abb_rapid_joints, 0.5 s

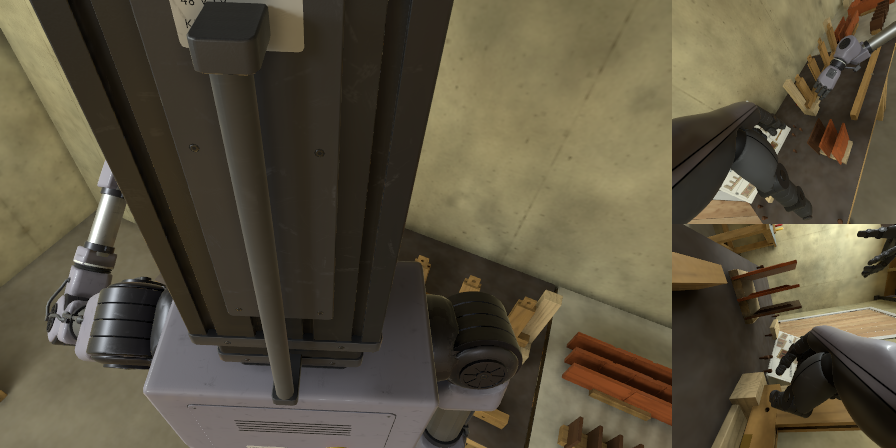R joints -11 1 84 -104 36 45, 464 -111 101, 73 0 -69, 25 93 27, 12, tips 15 25 124, 22 62 125, 5 43 74, -11 40 66, -27 38 59. L joints 22 41 107 -107 96 143, 440 260 374, 0 1 -100, -50 87 1, 96, tips 15 12 123, 26 -105 124, 5 -106 125, -16 -106 122, -40 -102 103. Torso joints 730. Base. Camera -231 -38 1141, 67 1 -74, 4 -100 2
T_ROB_R: MoveAbsJ [-11.5,1.1,84.5,-104.5,35.6,45.2], vmax, fine, tool0;
T_ROB_R: g_MoveTo 12.1;
T_ROB_R: Set_thumb [15.1,25.5,123.9];
T_ROB_R: Set_index [21.8,61.7,124.7];
T_ROB_R: Set_middle [5.0,43.4,74.1];
T_ROB_R: Set_ring [-11.3,40.2,65.5];
T_ROB_R: Set_little [-27.1,37.6,59.2];
T_ROB_L: MoveAbsJ [21.6,41.0,107.1,-107.0,96.2,142.7], vmax, fine, tool0;
T_ROB_L: g_MoveTo 96.0;
T_ROB_L: Set_thumb [15.0,12.0,123.1];
T_ROB_L: Set_index [25.9,-105.4,124.4];
T_ROB_L: Set_middle [5.0,-106.2,125.3];
T_ROB_L: Set_ring [-16.1,-106.3,121.7];
T_ROB_L: Set_little [-39.7,-102.0,103.2];
Set_torso [730.0];
Set_base [0.0,0.0,0.0];

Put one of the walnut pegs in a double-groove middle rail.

T_ROB_R: MoveAbsJ [-11.4,1.0,84.4,-104.5,35.7,45.1], vmax, fine, tool0;
T_ROB_R: g_MoveTo 13.4;
T_ROB_R: Set_thumb [15.0,26.3,124.4];
T_ROB_R: Set_index [22.2,66.2,125.0];
T_ROB_R: Set_middle [5.0,43.4,74.7];
T_ROB_R: Set_ring [-11.3,40.0,66.9];
T_ROB_R: Set_little [-27.0,37.6,60.0];
T_ROB_L: MoveAbsJ [21.7,41.0,107.0,-106.9,96.2,142.6], vmax, fine, tool0;
Set_base [20.1,44.1,-3.7];
